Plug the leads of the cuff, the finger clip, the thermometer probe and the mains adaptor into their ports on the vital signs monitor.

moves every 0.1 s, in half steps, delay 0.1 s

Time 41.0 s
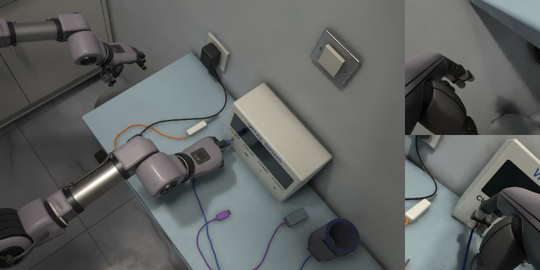C565 R524744345520597516576474559078t511488623i524580626m505581625r489540566l473538559e424706286 L468779426500600500421500439096t515512623i526395624m505394625r484394622l460398603e374696399

R500508500
hold
hold
hold
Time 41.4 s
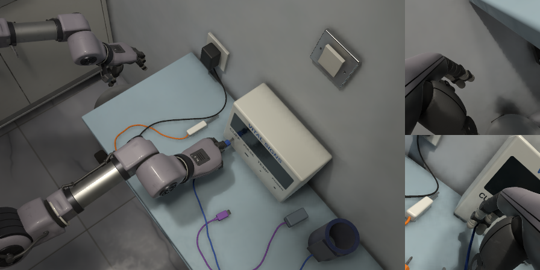C565 R524746345520597516577474559078t511488623i524580626m505581625r489540566l473538559e424707287 L468779426500600500421500439096t515512623i526395624m505394625r484394622l460398603e374696399

R504500502
R507500503
R508500505
R509500506
R509498506
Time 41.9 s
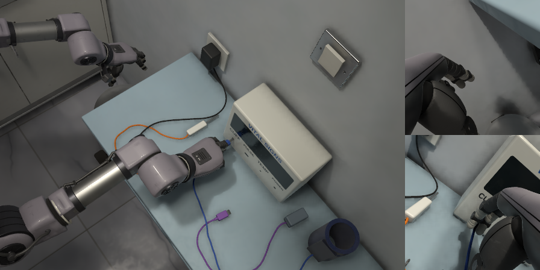C565 R525746345520597516577474559078t511488623i524580626m505581625r489540566l473538559e425706288 L468779426500600500421500439096t515512623i526395624m505394625r484394622l460398603e374696399

R509498506m500501500
R510498508i500503500m500503500
R511496510i500506500m500506500
R512496509i501510500m500509501
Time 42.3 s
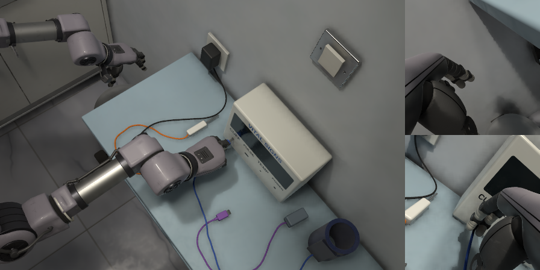C565 R526746346520597516577474559074t511488623i523577625m505577625r489540566l473538559e426706290 L467780426500600500421500439096t515512623i526395624m505394625r484394622l460398603e374696399

R514496510i501513499m500512501
R512496509i501515500m500516502
Ri501516500
Rm500516501
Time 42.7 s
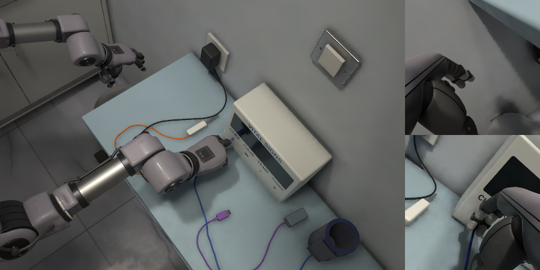C565 R527746346520597516577475559075t511488623i523578624m505578624r489540566l473538559e426706291 L467780426500600500421500439096t515512623i526395624m505394625r484394622l460398603e374696399

Ri501514500m500516501
Rm500514501
R510496508i500506500m500509501
R510496508i500499501m500503501
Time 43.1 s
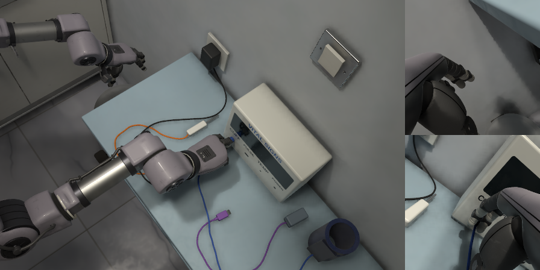C565 R528746347520597516577475559083t511488623i524586625m505586626r489540566l473538559e427706291 L467780426500600500421500439096t515512623i526395624m505394625r484394622l460398603e374696399

R512496509i500498501m500499501
R512498509m500501501
R511500507i500504500m500505501
R511500507i501506500m500508501
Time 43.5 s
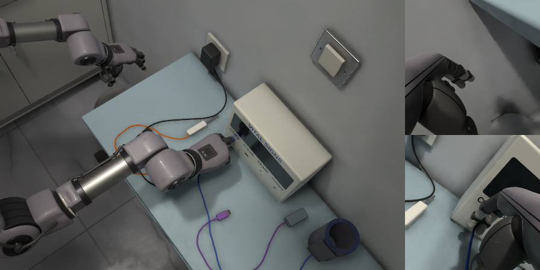C565 R529746348520597516576474559078t511488623i524581626m505580626r489540566l473538559e428705292 L467780426500600500421500439096t515512623i526395624m505394625r484394622l460398603e374696399

R512500509i501507500m500509501
R514502510i501508500m500510501
R515500512i500504500m500506501
R515500512
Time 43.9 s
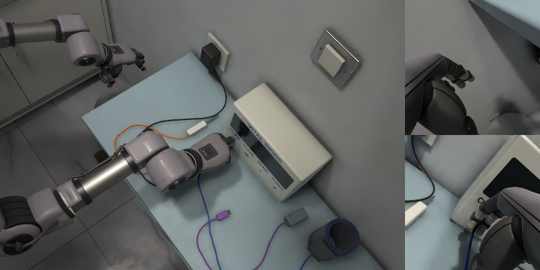C565 R529746348520597516576474559076t511488623i523579626m505578626r489540566l473538559e428705293 L467780426500600500421500439096t515512623i526395624m505394625r484394622l460398603e374696399

R515500512
hold
hold
hold
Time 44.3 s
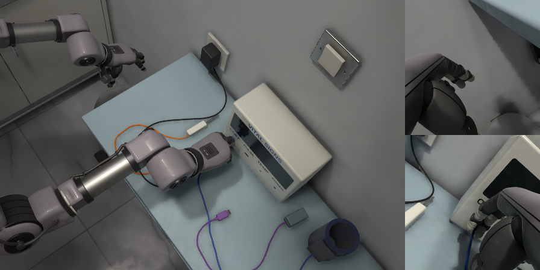C565 R530746349521596516576474559073t511488623i523576626m505575625r489540566l473538559e428705293 L467780426500600500421500439096t515512623i526395624m505394625r484394622l460398603e374696399

R514500510
R515500512
R516500511
R516500511
hold
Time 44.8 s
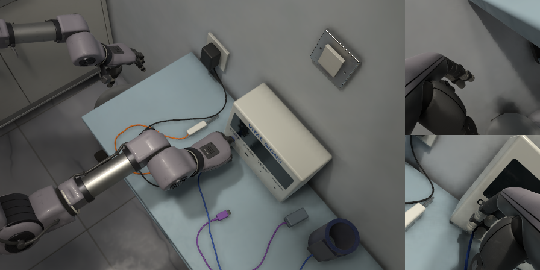C565 R530746349520596517576474559071t511488623i523575625m505573625r489540566l473538559e429705294 L467780426500600500421500439096t515512623i526395624m505394625r484394622l460398603e374696399

Ri501510501
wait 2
R510500505
R504500500
R499500498
R495498496i500507500m500509501
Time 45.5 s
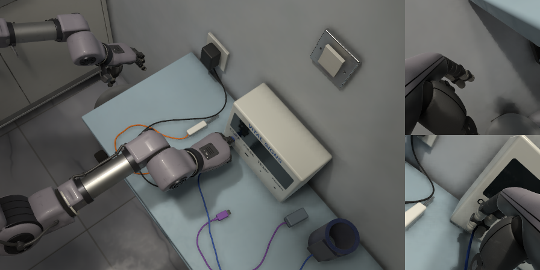C565 R529746348520596517576474559074t511488623i523577626m505576626r489540566l473538559e428705293 L467780426500600500421500439096t515512623i526395624m505394625r484394622l460398603e374696399

R494494494i500504500m500507501
R493488493i500499500m500503500
R493482493i499496500m500498500
R494478494i500501500m500501501
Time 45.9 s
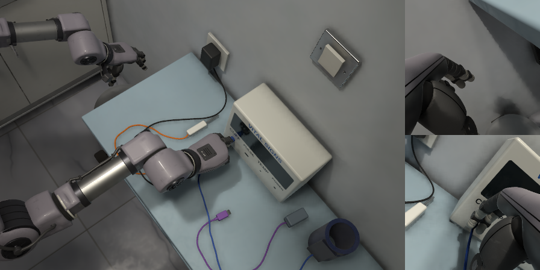C565 R528744347520597516576474559079t511488623i524581626m505582626r489540566l473538559e427706290 L468779426500600500421500439096t515512623i526395624m505394625r484394622l460398603e374696399

R495472496m500502501
R496468498
R499478498
hold
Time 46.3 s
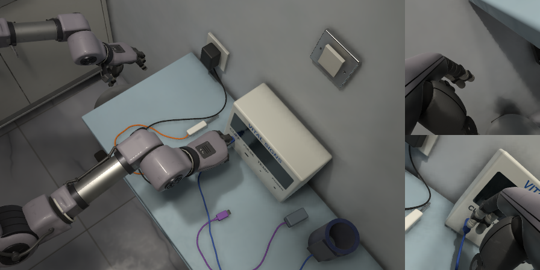C565 R527738346520597516577474559080t511488623i524582626m505583627r489540566l473538559e427705288 L468779426500600500421500439096t515512623i526395624m505394625r484394622l460398603e374696399

hold
hold
R501500497502506499500t504508502i500497500m500466475
R500498493504512500500t504511502i500494500m500460447
R499498491506514501500t503513501i499491499
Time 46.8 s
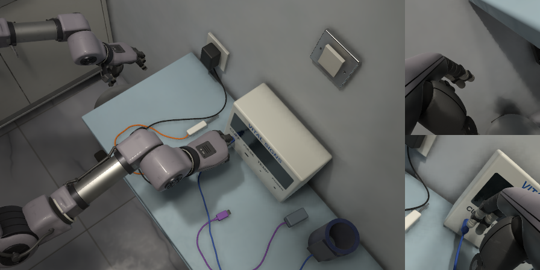C565 R527737346521596516578474557073t512490623i524582626m505572623r489540566l473538559e427705287 L468779426500600500421500439096t515512623i526395624m505394625r484394622l460398603e374696399

R502496487508516502500t501511500i500495500
R502498485508520502500t500510500i500495500
R504498483508520502500t500510500
R504498483510522501500t500510500
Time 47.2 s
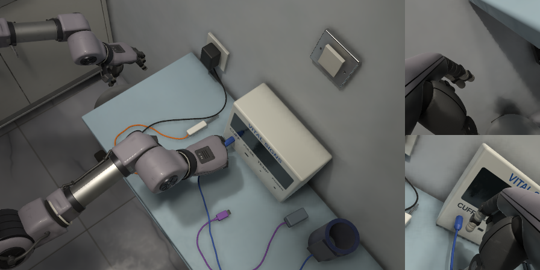C565 R527737343522596519585472545039t515505625i523574626m505544575r489540566l473538559e425706286 L468779426500600500421500439096t515512623i526395624m505394625r484394622l460398603e374696399

R505496481510524501500t500509500
R504498479510524501500t500509500
R502498477510526501500t500506499i499491498m500500499r500500499
R503498475511528503500t500500499i500500499m500500499r500499500
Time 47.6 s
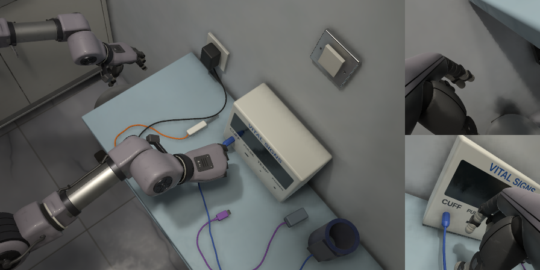C565 R528736339524594522591470528026t515517625i523572626m505544574r489540566l473538559e422707284 L468779426500600500421500439096t515512623i526395624m505394625r484394622l460398603e374696399

R503500475513528502500t500501500i500502500m500500501r500499500
R505500474513528502500t500501500m500500501r500500501
R505500474513528502500
R507502472513530502500
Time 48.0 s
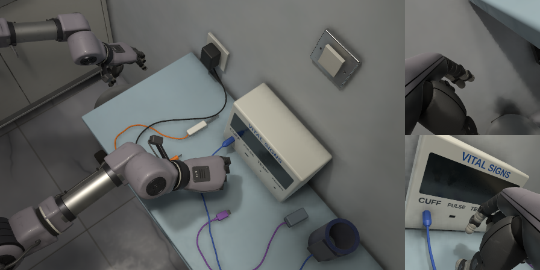C565 R529736333528593526595470505023t515520624i523571625m505543575r489539566l473538559e420707282 L468779426500600500421500439096t515512623i526395624m505394625r484394622l460398603e374696399

R505504471513532502500
R503504470514530503500
R502504468514530503500
R503506470513532502500
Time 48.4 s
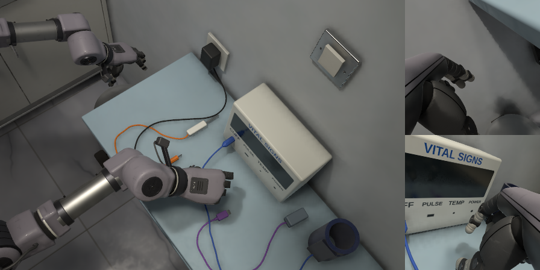C565 R530736327532590528594473479022t515521624i523571625m505543575r489540567l473538559e419707280 L468779426500600500421500439096t515512623i526395624m505394625r484394622l460398603e374696399

R504508472513534502500
R503508475514532503500
R505510474514532503500
R507510472511530503500
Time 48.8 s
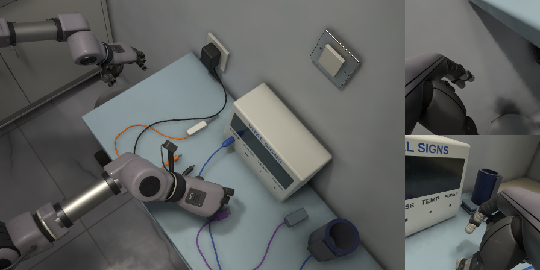C565 R531737321538588529586478454022t515521624i523571625m505543575r489540567l473538559e419707280 L468779426500600500421500439096t515512623i526395624m505394625r484394622l460398603e374696399

R506510475511530503500
R505510478514532503500
R505512481514532503500
R502514485511528503500
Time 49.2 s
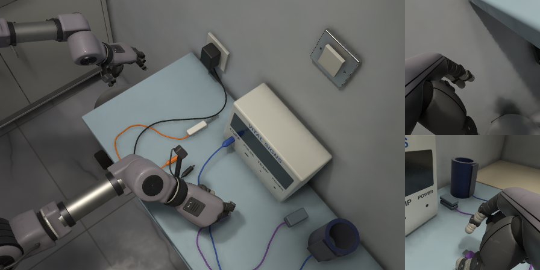C565 R533739315543586529573486434022t515521624i523571625m505543575r489540567l473538559e420707282 L468779426500600500421500439096t515512623i526395624m505394625r484394622l460398603e374696399

R501512486511526503500
R501514486511528503500
R502514487510528501500
R502516492510524501500
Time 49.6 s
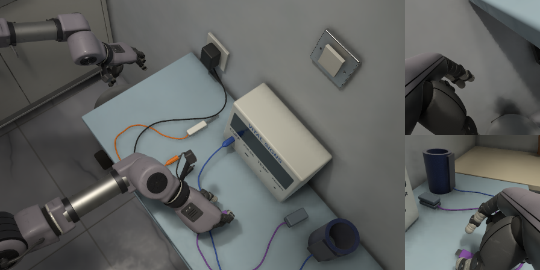C565 R533742312547584527557494418022t515521624i523571625m505543575r489540567l473538559e422707285 L468779426500600500421500439096t515512623i526395624m505394625r484394622l460398603e374696399

R502516492511522503500
R500516493509522504500
R500516496508522502500
R501516497507520500500
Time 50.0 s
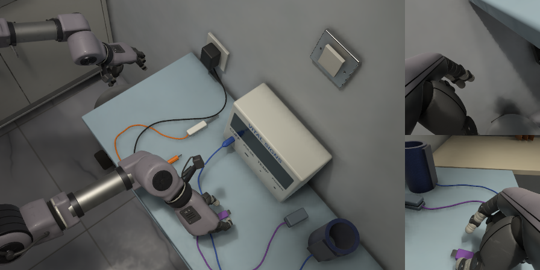C565 R534746309551583524542501409022t515521624i523571625m505543575r489540567l473538559e423707289 L468779426500600500421500439096t515512623i526395624m505394625r484394622l460398603e374696399

R501514497507516500500
R502510499506516501500
R500508500506514501500
hold
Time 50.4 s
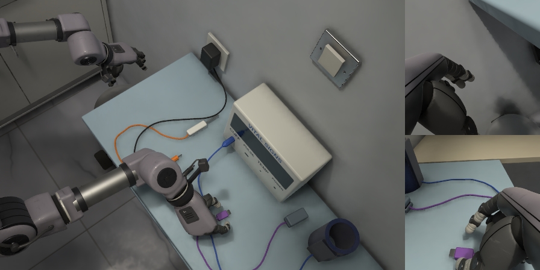C565 R534749309553582522528507404022t515521624i523571625m505543575r489540567l473538559e425707293 L468779426500600500421500439096t515512623i526395624m505394625r484394622l460398603e374696399

hold
R500500500
hold
hold
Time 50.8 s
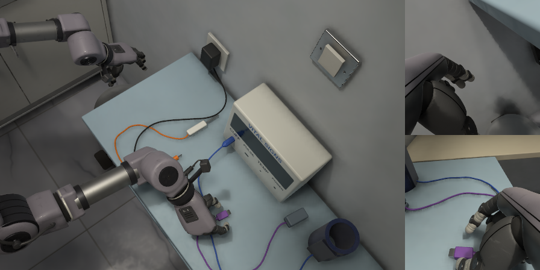C565 R534749309554582521525508404022t515521624i523571625m505543575r489540567l473538559e425707294 L468779426500600500421500439096t515512623i526395624m505394625r484394622l460398603e374696399

R500504500
R500508500
R498510501
R498514501
R498516501
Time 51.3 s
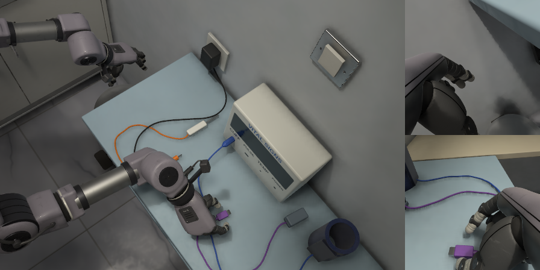C565 R534751309554581521526508404022t515521624i523571625m505543575r489540567l473538559e425707294 L468779426500600500421500439096t515512623i526395624m505394625r484394622l460398603e374696399

R501516502
R501514502
R501510502
hold
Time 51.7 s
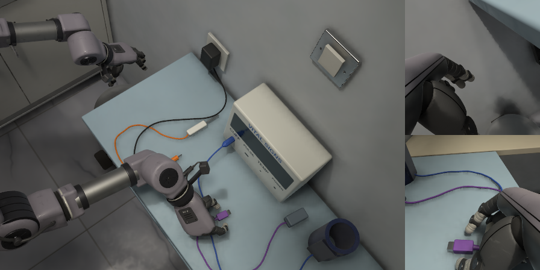C565 R534754310554582521526508404022t515521624i523571625m505543575r489540567l473538559e425707295 L468779426500600500421500439096t515512623i526395624m505394625r484394622l460398603e374696399

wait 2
Rt500503500i500497500
Rt500504500i500496500
Rt500504500i500496500
R500502500t500504500i500496500
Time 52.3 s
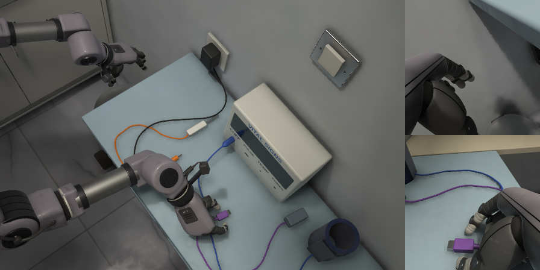C565 R534755310554582521526508404019t515523624i522569625m505543575r489540567l473538559e425707296 L468779426500600500421500439096t515512623i526395624m505394625r484394622l460398603e374696399

Ri499496500
Rt499503500i499496500
Rt499504500i499495500
Rt499504500i499495500
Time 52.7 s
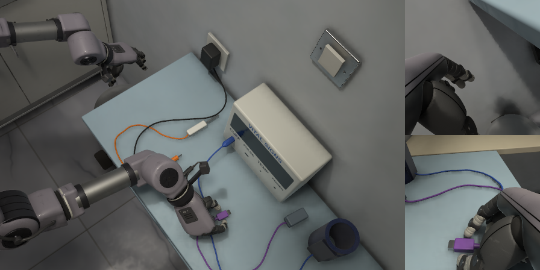C565 R534755310554581522526508404015t516525624i522565625m505543575r489540567l473538559e425707296 L468779426500600500421500439096t515512623i526395624m505394625r484394622l460398603e374696399

Rt499505500i499495500
Rt499505500i499495500
Rt499506500i499495500
Rt499506500i499494500
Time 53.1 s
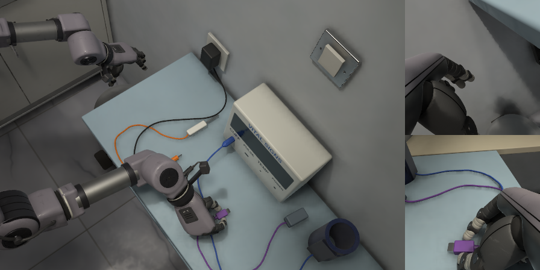C565 R534755310554581522526509404009t516528625i521558626m505543575r489540567l473538559e425707295 L468779426500600500421500439096t515512623i526395624m505394625r484394622l460398603e374696399

Rt500509497i500493497m500500499r500500499
Rt501523492i498480490m500500497r500500497l500500498
Rt503536484i497469481
Rt504538482i497467479m500500497r500500497l500500497
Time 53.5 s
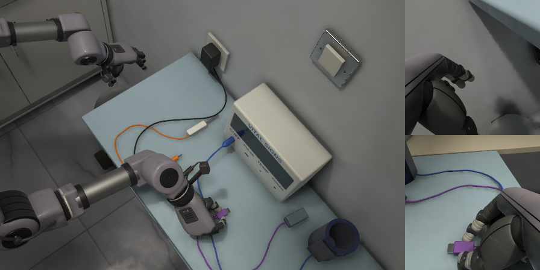C565 R534755310554581522526509404006t515529625i521555625m505544573r489540565l473538559e425707295 L468779426500600500421500439096t515512623i526395624m505394625r484394622l460398603e374696399

Rt505538482i497467479m500500497r500500497
Rt507537483m500500497r500500497l500500498
Ri497466479m500500497r500500497l500500498
Rm500500497r500500497l500500498
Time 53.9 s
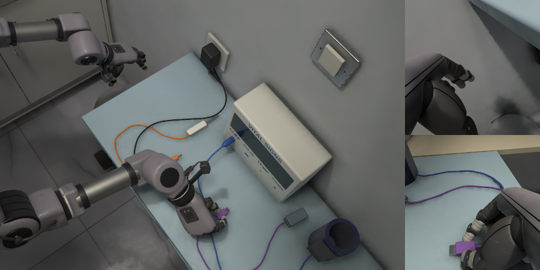C565 R534754310554581522526509404003t512532624i521555625m505544569r489540561l473538556e425707295 L468779426500600500421500439096t515512623i526395624m505394625r484394622l460398603e374696399

R496506498
R496504498t509536483m500500497r500501497l500501498
R497498499499500503500
R498494501m500500497l500501498
R502490503500500500500t509533485i497468481m500501498r500501499
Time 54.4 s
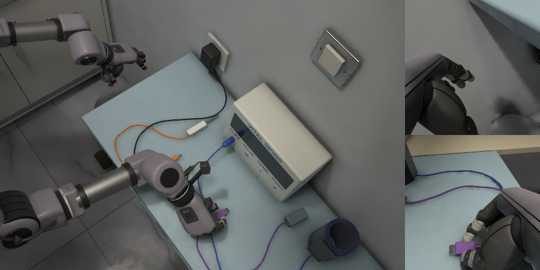C565 R534754310553582522525509404003t512532624i521555625m505544565r488541557l473539553e426707295 L468779426500600500421500439096t515512623i526395624m505394625r484394622l460398603e374696399

R506486506t509526490i498475487m500501498r500501499l500501498
R507484507503500501500t509518495i499482492m500501498r500501499
R506482510t509517495i499483492m500501499r500501499l500501499
R506482513l500501500
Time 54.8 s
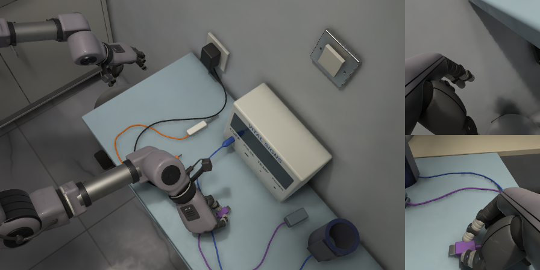C565 R535752311553582522525510404004t513531624i521556625m505545562r488542556l472540550e426706296 L468779426500600500421500439096t515512623i526395624m505394625r484394622l460398603e374696399

R506484517t505519494r500501500
R506486522501500502500
R507488524
R509490525
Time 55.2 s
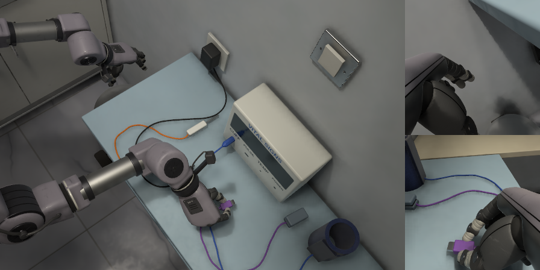C565 R536748315553582523525511404006t517530625i521556625m505545562r488543555l472540550e428706299 L468779426500600500421500439096t515512623i526395624m505394625r484394622l460398603e374696399

R508494528503500501500
R510494531
R512492530
R513492532501500502500t502519494
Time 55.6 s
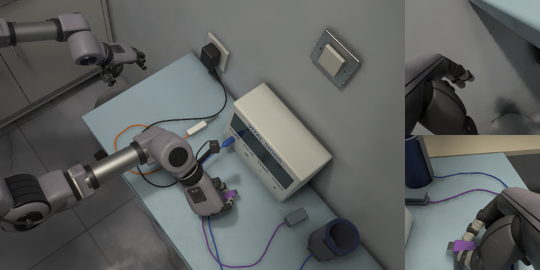C565 R538746321552582524525512404006t517530625i521556625m505545562r488543556l472540550e430704304 L468779426500600500421500439096t515512623i526395624m505394625r484394622l460398603e374696399

R513494532
R513494532503500501500
R511496533
R507496531
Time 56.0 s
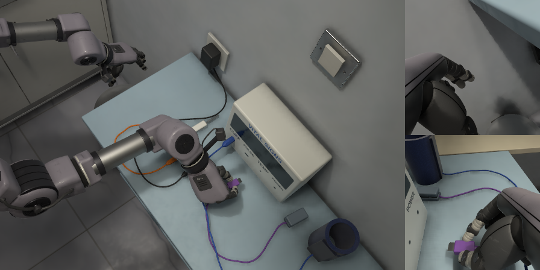C565 R541745328552582525525513404006t515530624i521556625m505545562r488543556l472540550e434702311 L468779426500600500421500439096t515512623i526395624m505394625r484394622l460398603e374696399

R507494531503500501500
R506496529
R507498526
R505500523501500502500
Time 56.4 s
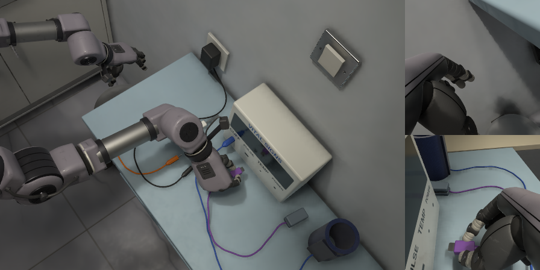C565 R542744335551582526525515404006t515530624i521556625m505545562r488543556l472540550e436700316 L468779426500600500421500439096t515512623i526395624m505394625r484394622l460398603e374696399

R503500520
R502500518
R502500515
R502500515
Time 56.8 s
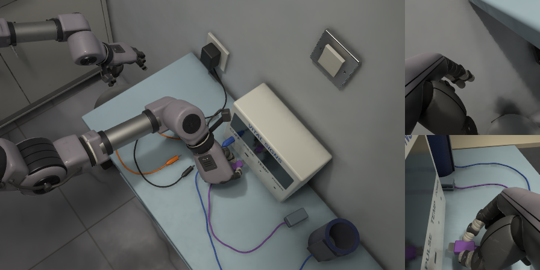C565 R543744339551582526525515404006t515530624i521556625m505545562r488543556l472540550e437698320 L468779426500600500421500439096t515512623i526395624m505394625r484394622l460398603e374696399

R502500511503500501500
hold
R502500499500500500500
hold
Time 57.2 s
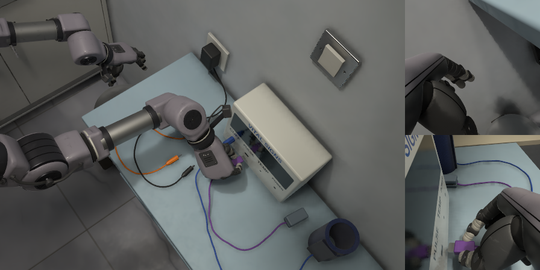C565 R543744342550582527525517405006t515530624i521556625m505545562r488543556l472540550e438697322 L468779426500600500421500439096t515512623i526395624m505394625r484394622l460398603e374696399

R500500500
hold
hold
R500500500497496499500
R501500502496494498500
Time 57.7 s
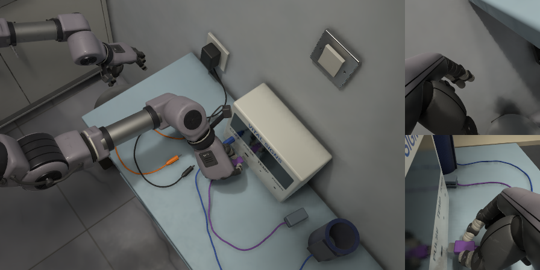C565 R544744341550582527525516405006t515530624i521556625m505545562r488543556l472540550e438697322 L468779426500600500421500439096t515512623i526395624m505394625r484394622l460398603e374696399

R501500502493492497500
R503500501493488497500
R503500501493488497500
R503500501493490497500
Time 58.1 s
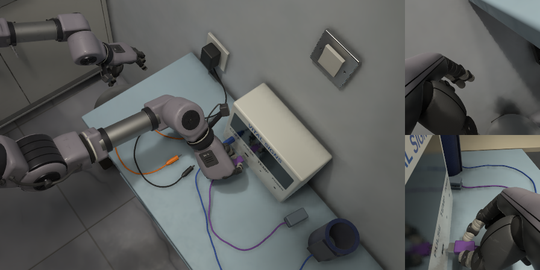C565 R544744342550582527532512406006t515530624i521556625m505545562r488543556l472540550e437697321 L468779426500600500421500439096t515512623i526395624m505394625r484394622l460398603e374696399

R501500502494490499500
R501500502494492499500
hold
R500500500500498500500
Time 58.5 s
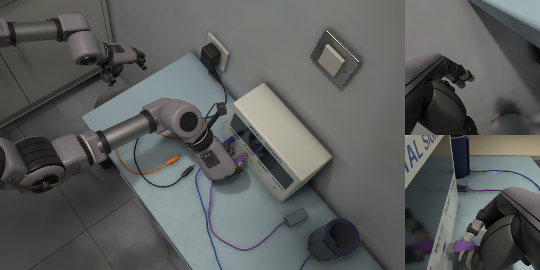C565 R544744342549583527538507408006t515530624i521556625m505545562r488543556l472540550e436698321 L468779426500600500421500439096t515512623i526395624m505394625r484394622l460398603e374696399

R500500500
hold
hold
R503500501
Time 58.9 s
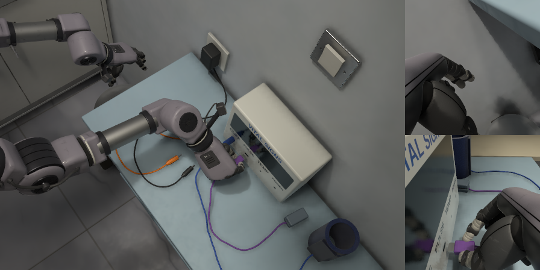C565 R544744342549583527539507408006t515530624i521556625m505545562r488543556l472540550e436698320 L468779426500600500421500439096t515512623i526395624m505394625r484394622l460398603e374696399

R504500502t505519494
R505498504
R506498506
R506498506
